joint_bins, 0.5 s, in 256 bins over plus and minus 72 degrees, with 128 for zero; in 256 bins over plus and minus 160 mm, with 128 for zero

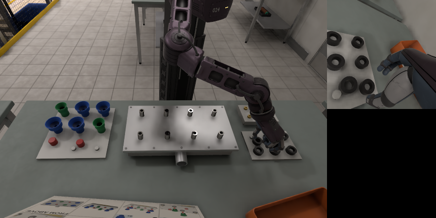R joints 64 42 -77 76 57 -46 25, 614 -196 67, -1 0 -100, 97 26 -1, 47, tips 13 9 105, 20 68 106, 5 70 105, -9 33 56, -18 33 50. Torso joints 742. Base. Camera 706 -670 583, -56 38 -74, 53 85 3

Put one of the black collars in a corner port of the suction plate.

126 125 128 121 130 132 123 126 128 131 127 128 123 128 128 122 128 128 128 128 128 129 128 128 128 128 128
